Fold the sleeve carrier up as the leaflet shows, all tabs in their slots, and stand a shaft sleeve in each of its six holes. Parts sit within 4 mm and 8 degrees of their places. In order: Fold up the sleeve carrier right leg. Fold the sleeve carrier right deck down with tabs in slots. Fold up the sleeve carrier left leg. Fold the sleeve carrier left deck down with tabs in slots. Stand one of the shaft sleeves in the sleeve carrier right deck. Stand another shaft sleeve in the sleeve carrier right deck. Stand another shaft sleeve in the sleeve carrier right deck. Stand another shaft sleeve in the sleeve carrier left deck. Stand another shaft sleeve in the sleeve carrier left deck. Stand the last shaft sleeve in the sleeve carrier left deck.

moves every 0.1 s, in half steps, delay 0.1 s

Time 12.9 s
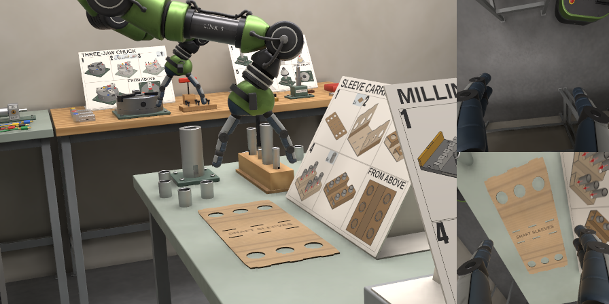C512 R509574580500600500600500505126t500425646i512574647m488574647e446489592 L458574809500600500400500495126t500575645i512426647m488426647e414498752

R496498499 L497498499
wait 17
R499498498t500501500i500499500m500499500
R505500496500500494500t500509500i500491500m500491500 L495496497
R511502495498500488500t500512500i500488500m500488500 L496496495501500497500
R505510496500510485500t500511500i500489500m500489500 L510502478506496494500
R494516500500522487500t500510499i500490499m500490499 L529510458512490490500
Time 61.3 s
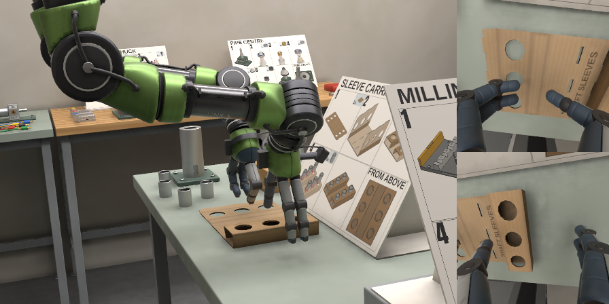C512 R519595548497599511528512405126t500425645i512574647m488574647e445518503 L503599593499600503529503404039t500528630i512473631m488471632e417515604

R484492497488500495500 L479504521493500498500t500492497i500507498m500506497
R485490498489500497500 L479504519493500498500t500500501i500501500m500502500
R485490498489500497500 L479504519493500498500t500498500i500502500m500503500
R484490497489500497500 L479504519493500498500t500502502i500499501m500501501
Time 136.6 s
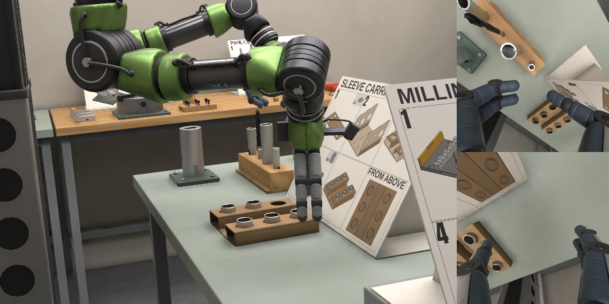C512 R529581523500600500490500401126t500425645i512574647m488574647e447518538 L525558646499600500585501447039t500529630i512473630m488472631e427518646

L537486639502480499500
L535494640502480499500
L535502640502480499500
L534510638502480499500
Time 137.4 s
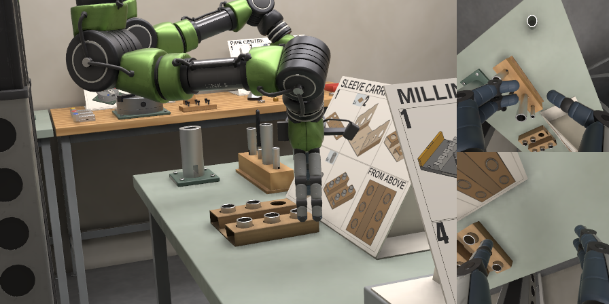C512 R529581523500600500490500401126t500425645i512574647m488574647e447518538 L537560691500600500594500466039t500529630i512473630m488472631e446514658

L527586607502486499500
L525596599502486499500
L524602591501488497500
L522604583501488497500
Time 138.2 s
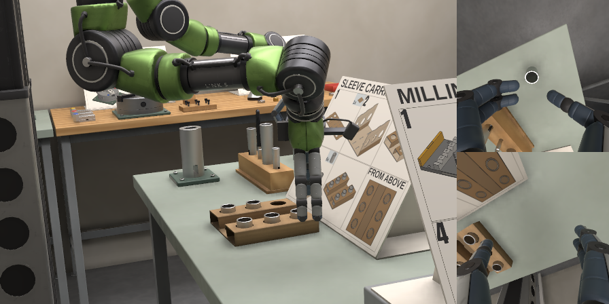C512 R529580523500600499490499401126t500425645i512574647m488574647e447518538 L545589718500600500598500478039t500529630i512473630m488472631e462504674

hold
hold
hold
hold
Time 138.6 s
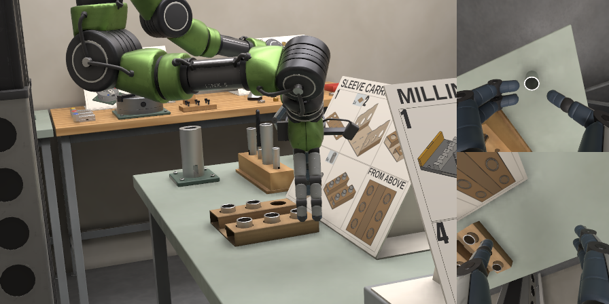C512 R529580523500600499490499401126t500425645i512574647m488574647e447518538 L545591718500600500598500479039t500529630i512473630m488472631e462504675

L497512497t500499499i500501500m500501499
L496524495499500498500t500496499i500502500m500503499
L496536495t500499500i500501500m500501500
L497542497t500497499i500502499m500502499
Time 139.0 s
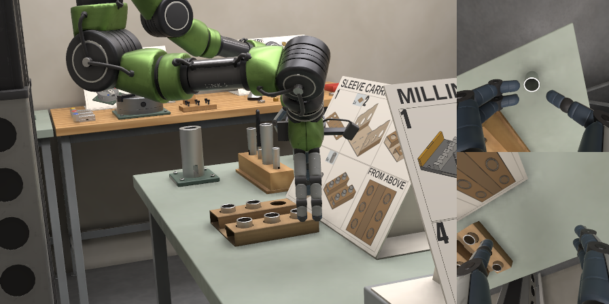C512 R529580523500600499490499401126t500425645i512574647m488574647e447518538 L545595718500600500598500479035t500527629i512474630m488474630e463503675

L497542499t500499500i500501500m500501500
L498538501500500500500t500497499i500502499m500502499
Lt500500501i500500501m500500501
L497512499m500500501
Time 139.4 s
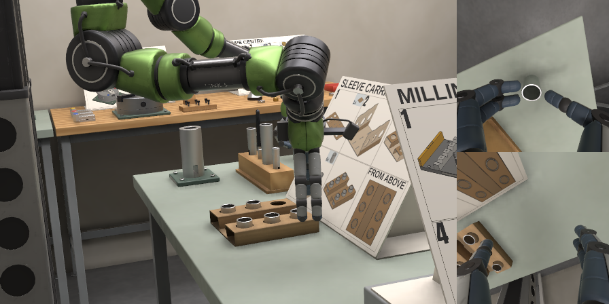C512 R529580523500600499490499401126t500425645i512574647m488574647e447518538 L545601718500600500598500479032t500525628i512475630m488475630e468499679

L497502499
Lt500496500i500504500m500504500
Lt500495500i500505500m500505500
Lt500495500i500505500m500505500
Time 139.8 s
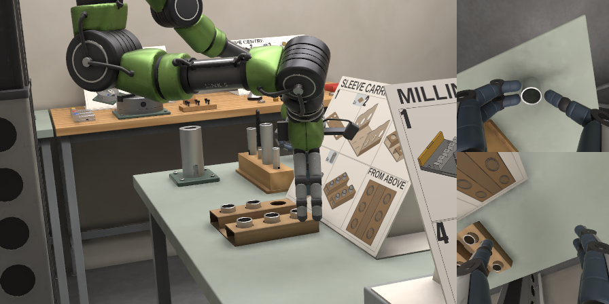C512 R529580523500600499490499401126t500425645i512574647m488574647e447518538 L545602718500600500598500479029t500523629i512477631m488477630e469498679

Lt500495500i500505500m500505500
Lt500500501i500505500m500501500
Lt500501500i500505500
Lt500498499i500501499m500502499
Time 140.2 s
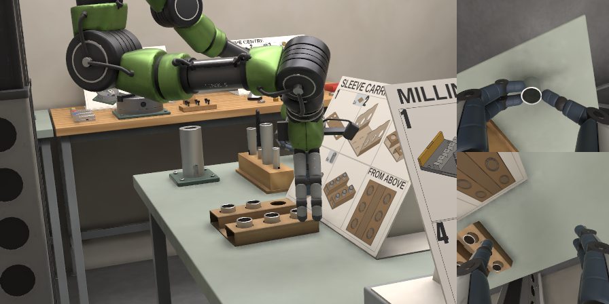C512 R529580523500600499490499401126t500425645i512574647m488574647e447518538 L545602718500600500598500479024t500521630i512481631m488479631e469498679

Lt500494497i500501498m500503498
L497494499i500500499m500503499
L499470498t500496498
L499440498i500502499
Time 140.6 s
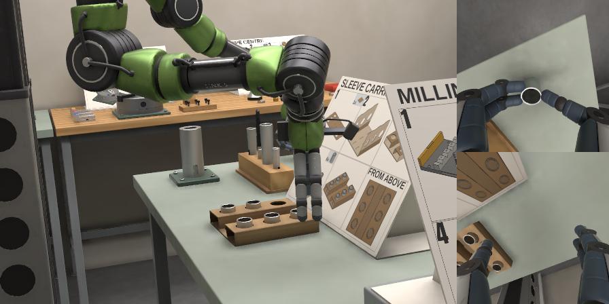C512 R529581523500600499490499401126t500425645i512574647m488574647e447518538 L545601718500600500598500479023t500520629i512481630m488479631e468499679

L496404493t500496499i500503499m500504499
L492380481m500505498
L486376456500504500500t500496498
L483382432501508502500t500495498i500504499
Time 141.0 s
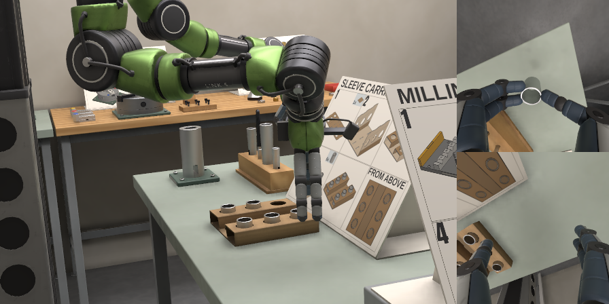C512 R529580523500600499490499401126t500425645i512574647m488574647e447518538 L544584715501600500598499478022t500519629i512481630m488479631e458507671

L478396408501512502500t500494497i500504498m500506498
L478404396501512502500
L476412388499512503500
L476416384499514503500
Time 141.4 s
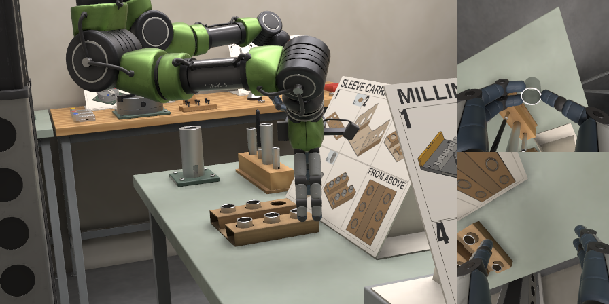C512 R529581523500600499490499401126t500425645i512574647m488574647e447518538 L541568700500600501596500472022t500519629i512482630m488479631e449513661

L475424378499514503500
L473432374499514503500
L472444370501514502500
L473454366501516502500
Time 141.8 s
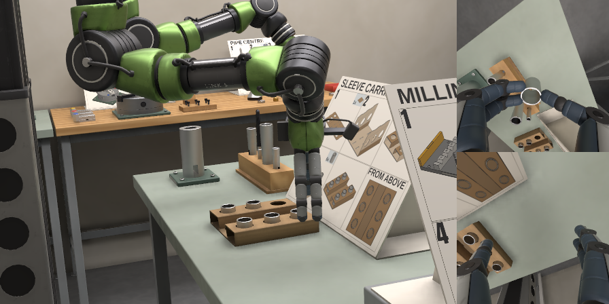C512 R529581523500600499490499401126t500425645i512574647m488574647e447518538 L538558683499600501594501466022t500519629i512482630m488479631e444515655

L472468362501516502500
L471480360499518503500
L471490360498516501500
L471496360498516501500
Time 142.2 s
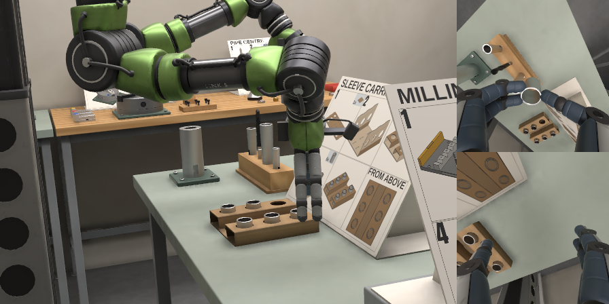C512 R529581523500600499490499401126t500425645i512574647m488574647e447518538 L533553658499600502590502456022t500519629i512482630m488479631e436517648

L469504361498516501500
L471510360499518503500
L472522362499516503500
L472534364501516502500
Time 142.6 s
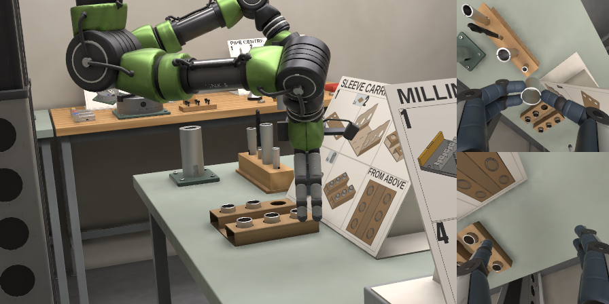C512 R529581523500600499490499401126t500425645i512574647m488574647e447518538 L529554635498600502586503448022t500519629i512482630m488479631e431518645

L472548368500514500500
L472558375500514500500
L473568381498514501500
L475576384498514501500
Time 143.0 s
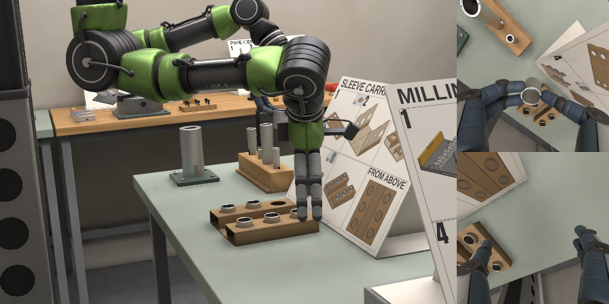C512 R529581523500600500490499401126t500425645i512574647m488574647e447518538 L525563614497600503581504442022t500519629i512482630m488479631e429518643

L475582386498514501500
L476584390498514501500
L479592400498512501500
L482598415498510501500
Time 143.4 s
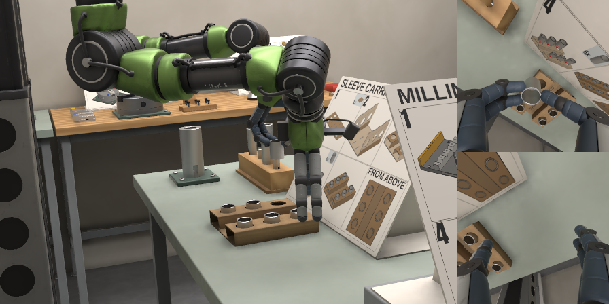C512 R529581523500600499490499401126t500425645i512574647m488574647e447518538 L522577596497600503576505436022t500519629i512482630m488479631e431518641

L487594443
L491580469
L495554489
L497528499499500498500
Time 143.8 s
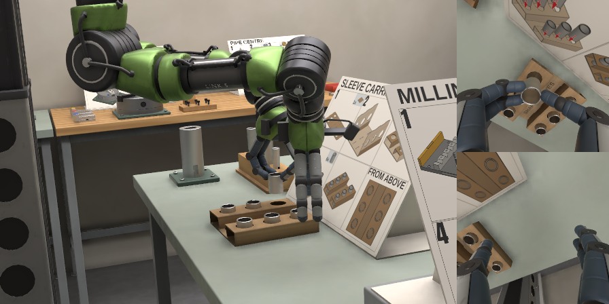C512 R529581523500600500490500401126t500425645i512574647m488574647e447518538 L520591589496600503575505434022t500519629i512482630m488479631e434517638

L498508501
Lt500497499i500502499m500505498
hold
hold
